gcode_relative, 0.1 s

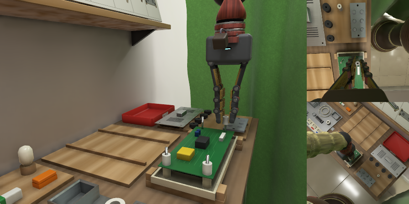R 451 -212 908, -1 0 -100, -79 61 1, 13. Camera 705 248 1056, -16 -96 -22, -98 18 -3

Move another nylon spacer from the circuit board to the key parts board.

G91 G1 X-3.7 Y-10.0 Z8.3 A0.0 B0.0 C0.0 S9.9
